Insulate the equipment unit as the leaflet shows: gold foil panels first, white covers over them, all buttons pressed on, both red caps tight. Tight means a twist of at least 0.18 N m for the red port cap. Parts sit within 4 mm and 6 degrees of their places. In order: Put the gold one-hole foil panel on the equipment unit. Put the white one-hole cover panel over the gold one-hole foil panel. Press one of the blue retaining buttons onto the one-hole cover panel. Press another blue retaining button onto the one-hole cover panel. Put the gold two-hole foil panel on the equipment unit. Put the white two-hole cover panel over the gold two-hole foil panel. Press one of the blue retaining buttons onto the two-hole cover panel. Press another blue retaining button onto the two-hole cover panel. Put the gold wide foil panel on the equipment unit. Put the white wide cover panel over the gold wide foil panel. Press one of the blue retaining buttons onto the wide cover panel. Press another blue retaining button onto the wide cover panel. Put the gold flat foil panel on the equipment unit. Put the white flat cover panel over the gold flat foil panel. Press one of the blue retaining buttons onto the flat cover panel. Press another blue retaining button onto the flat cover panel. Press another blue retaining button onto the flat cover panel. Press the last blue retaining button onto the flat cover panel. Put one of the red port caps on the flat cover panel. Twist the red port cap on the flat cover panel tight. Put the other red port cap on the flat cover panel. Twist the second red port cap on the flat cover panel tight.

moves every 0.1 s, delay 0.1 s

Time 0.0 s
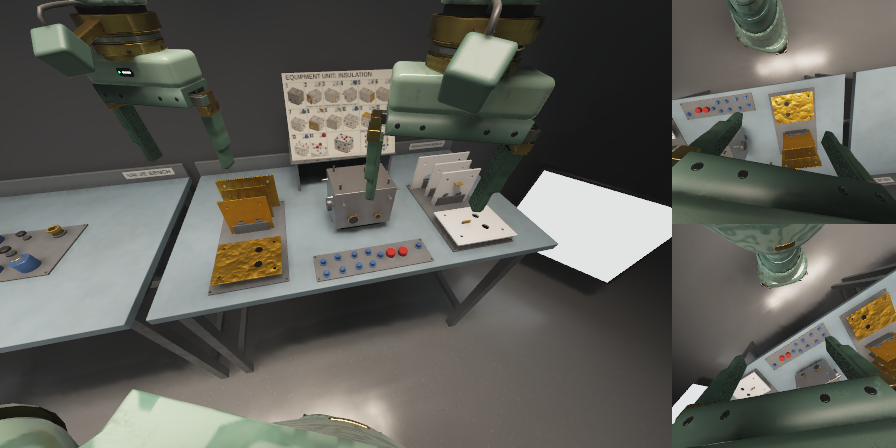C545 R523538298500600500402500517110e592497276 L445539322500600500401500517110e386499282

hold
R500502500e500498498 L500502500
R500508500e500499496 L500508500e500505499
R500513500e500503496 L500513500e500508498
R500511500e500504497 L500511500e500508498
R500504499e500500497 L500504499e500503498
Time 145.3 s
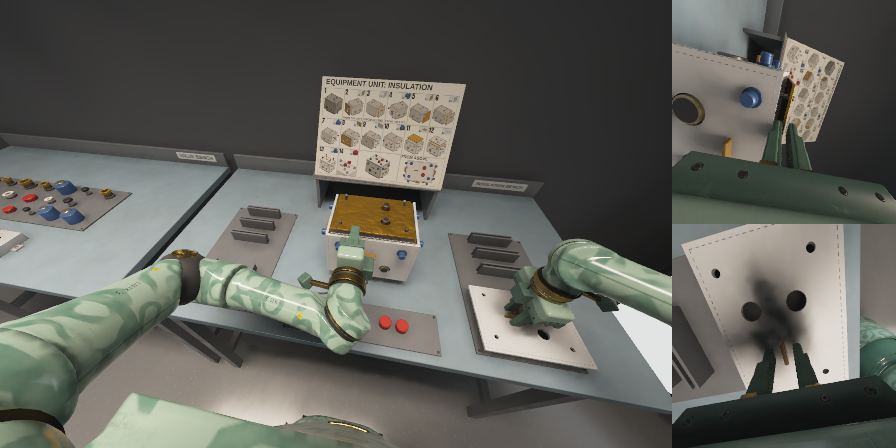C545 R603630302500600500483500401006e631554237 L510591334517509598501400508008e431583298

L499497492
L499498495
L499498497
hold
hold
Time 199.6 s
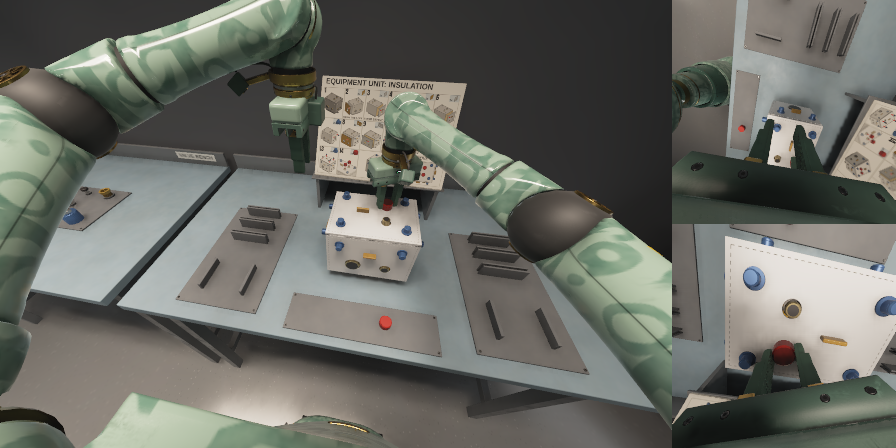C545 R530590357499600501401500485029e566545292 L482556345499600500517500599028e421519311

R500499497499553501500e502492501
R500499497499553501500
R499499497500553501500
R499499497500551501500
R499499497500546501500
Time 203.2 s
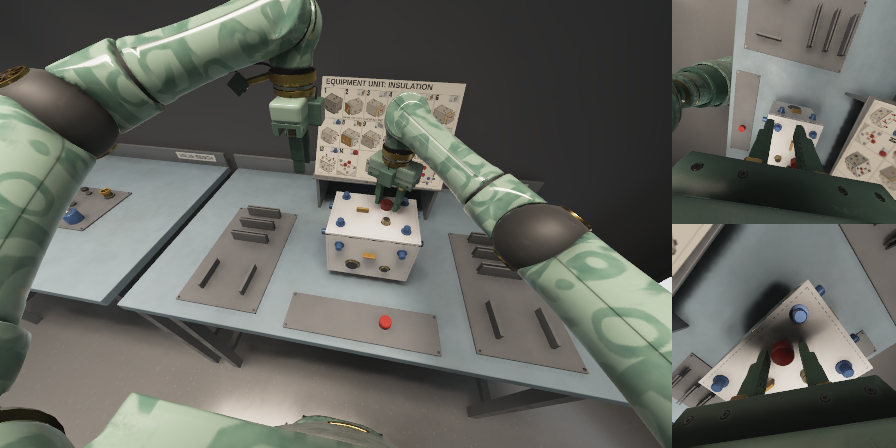C545 R530590356499600500590501455040e562550292 L482556345499600500517500599028e421519311

R500499499501446500500
R500499499501446500500
R500500499500452500500
R500500500500463500460
R500500500500490500500
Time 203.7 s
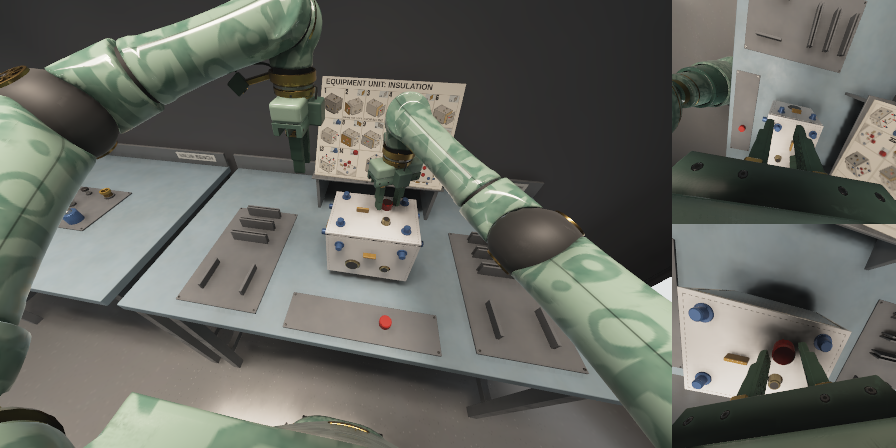C545 R530590356499600500593501537035e561551292 L482556345499600500517500599028e421519311

R500499500500519500500
R500499500500539500500
R500499500500549500500
R500499500500553500500
R500499500500554500500
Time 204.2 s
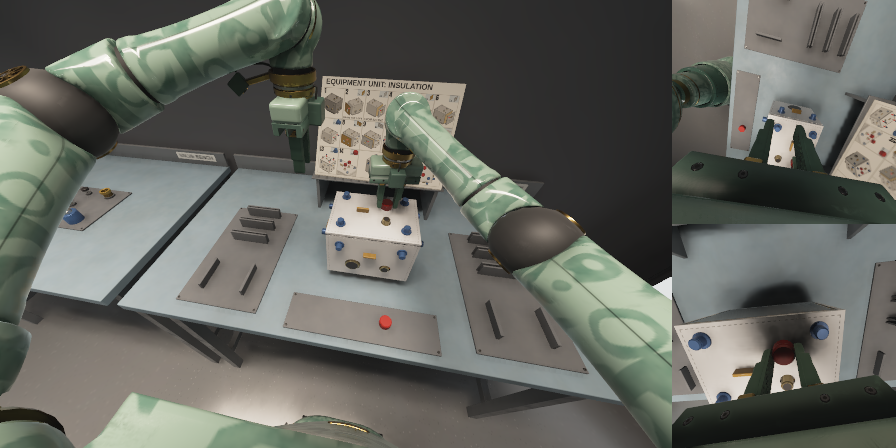C545 R530590356499600500599501487029e562551292 L482556345499600500517500599028e421519311

R500499500500554500500
R501499500500553500500e505494501
R501499499500553500500
R501499499500553500500
R501499499500553500500
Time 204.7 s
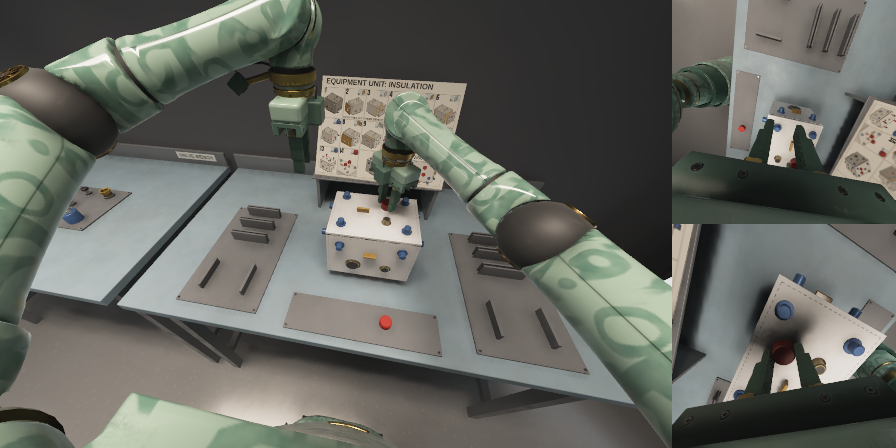C545 R530590356499600500542501409029e563549292 L482556345499600500517500599028e421519311

R501499499500553501500
R501499499500553501500
R501499498500553500500
R501499498500553500500
R501499498500553500500
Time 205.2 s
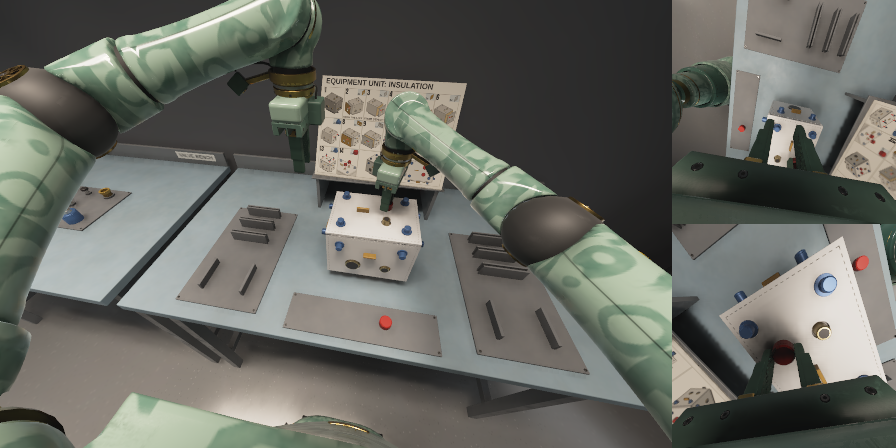C545 R530590356499600501447500415029e564547292 L482556345499600500517500599028e421519311

R501499497499553501500
R501499497499553501500
R501499497499553501500
R500499497499553501500
R500499497499553501500
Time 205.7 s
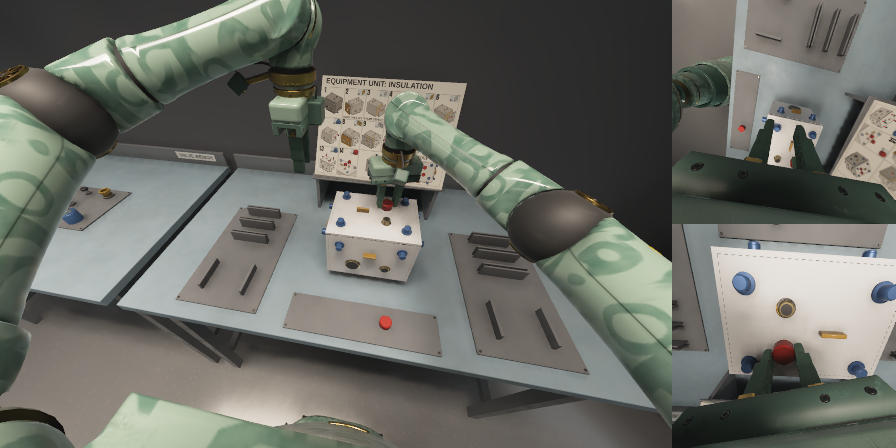C545 R530590357500600501400500498029e565545292 L482556345499600500517500599028e421519311

R500499497499551501500
R500499497500546501500
R499499497500540501500
R499499497500533501500
R499499497500528501500
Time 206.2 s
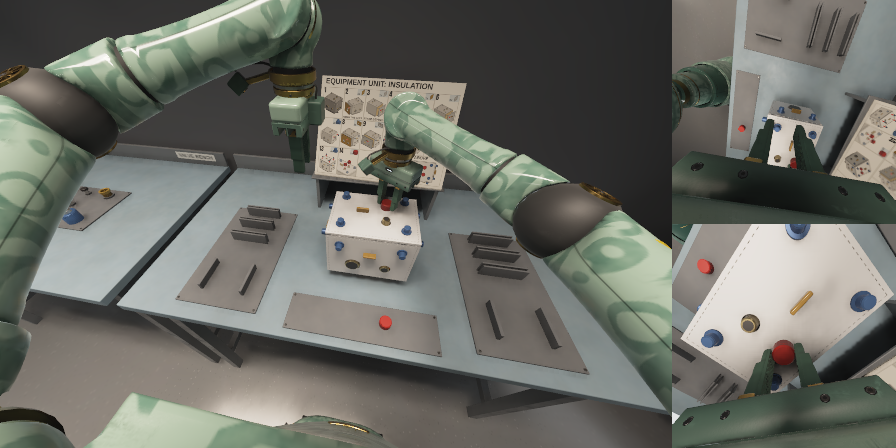C545 R530590357500600501433500574029e566542293 L482556345499600500517500599028e421519311

R499498497500526501500
R499498498499524501500
R500498498499516501500e501494500
hold
hold
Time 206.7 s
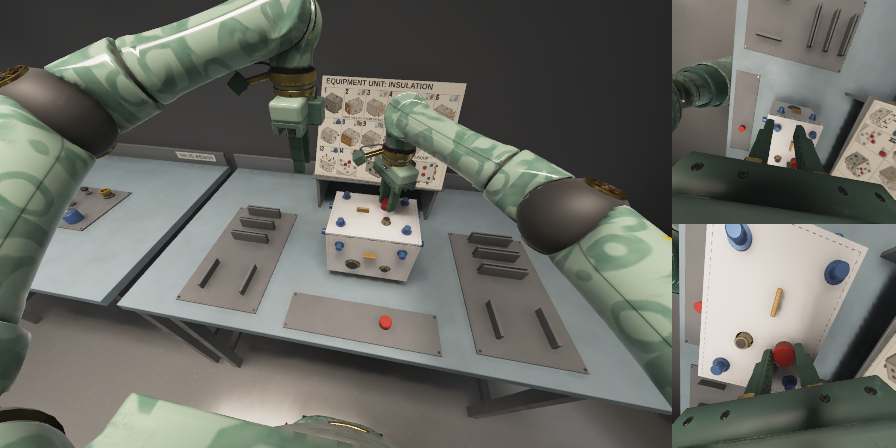C545 R530590356499600500465500594029e566541293 L482556345499600500517500599028e421519311

hold
R500499499
hold
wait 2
R501499499500500500513
hold
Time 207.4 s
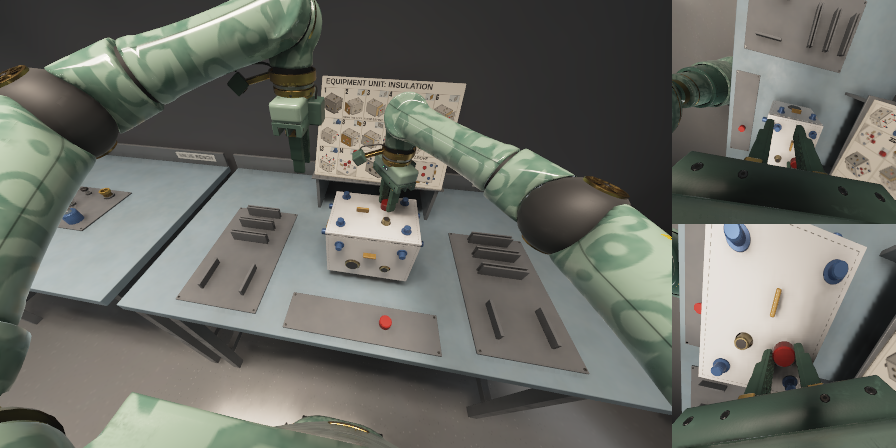C545 R530590357499600500465500594030e566541293 L482556345499600500517500599028e421519311

hold
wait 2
R500499499
R500496499
R500492498
R499487495501496500500
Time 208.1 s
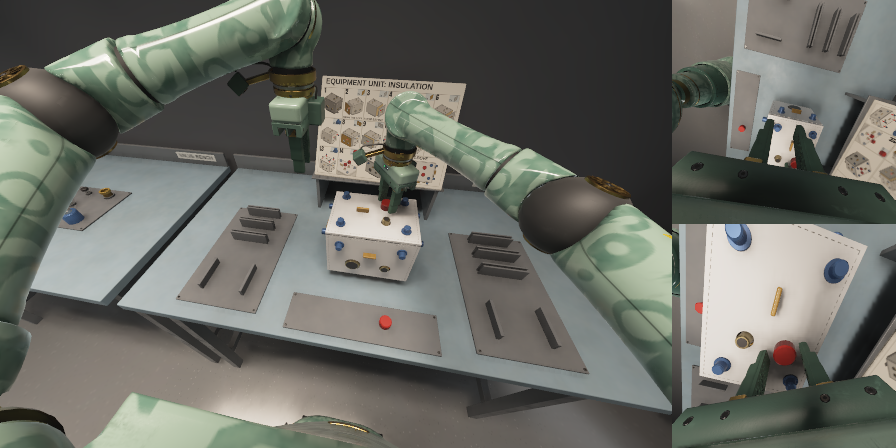C545 R530590356499600500465500594042e567540293 L482556345499600500517500599028e421519311

R496483489501489500500
R493482481500481500500
R490484473499472500500
R488486467499466500500
R487488464500463499500
